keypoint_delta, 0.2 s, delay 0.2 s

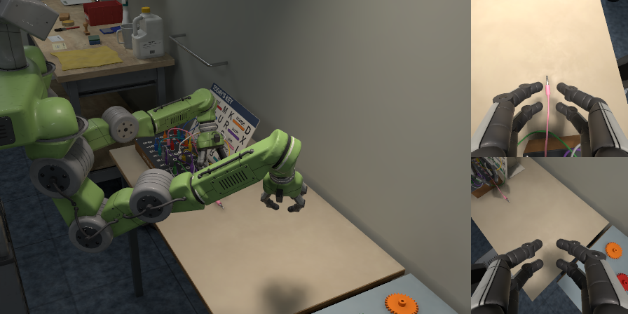R 132 748 1107, 13 85 51, 97 0 -24, 21, tips 19 -18 147, 18 19 147, -18 18 147, -18 -19 147. L -61 939 1549, 16 88 -45, -93 -1 -36, 21, tips 18 19 147, 18 -18 147, -18 -18 147, -18 19 146. Base. Camera 1051, 0 49 87, 100 -1 0

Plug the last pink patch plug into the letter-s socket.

R500500501505500498496500500t500500500i500500500m500500500r500500500 L486556533526454444533453451t500500500i500500500m500500500r500500501 B500500500
